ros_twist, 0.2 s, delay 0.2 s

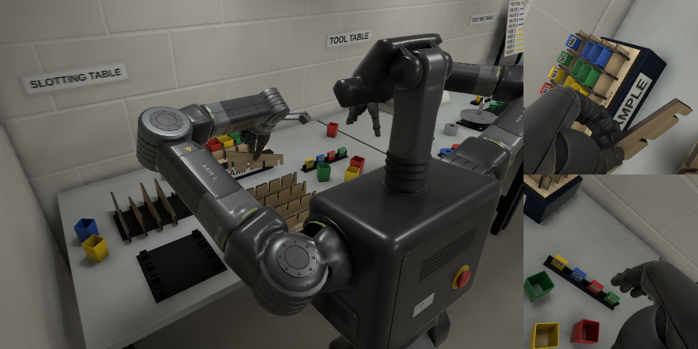R 425 -365 204, 0 0 -100, 100 0 0, 96, tips 15 -12 123, 21 106 124, 4 106 125, -13 107 122, -28 104 102. L 529 -23 157, 10 18 -98, -93 37 -3, 0, tips 15 -40 124, 24 -55 125, 7 -55 125, -10 -42 56, -22 -42 51. Base. Camera -223 430 634, 72 -45 -53, -54 -84 -1

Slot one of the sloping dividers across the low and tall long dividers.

right_twist: {linear: {x: 0.000, y: 0.000, z: 0.000}, angular: {x: 0.00, y: 0.00, z: 0.00}}
right_gripper: {position: 0.096}
right_thumb: {thumb_x: 0.000, thumb_y: 0.000, thumb_z: 0.000}
right_index: {index_x: 0.000, index_y: 0.000, index_z: 0.000}
right_middle: {middle_x: 0.000, middle_y: 0.000, middle_z: 0.000}
right_ring: {ring_x: 0.000, ring_y: 0.000, ring_z: 0.000}
right_little: {little_x: 0.000, little_y: 0.000, little_z: 0.000}
left_twist: {linear: {x: -0.065, y: -0.067, z: -0.004}, angular: {x: -0.01, y: -0.02, z: -0.70}}
left_gripper: {position: 0.000}
left_thumb: {thumb_x: 0.000, thumb_y: 0.000, thumb_z: 0.000}
left_index: {index_x: 0.000, index_y: 0.000, index_z: 0.000}
left_middle: {middle_x: 0.000, middle_y: 0.000, middle_z: 0.000}
left_ring: {ring_x: 0.000, ring_y: 0.000, ring_z: 0.000}
left_little: {little_x: 0.000, little_y: 0.000, little_z: 0.000}
cmd_vel: {linear: {x: 0.000, y: 0.000}, angular: {z: 0.00}}
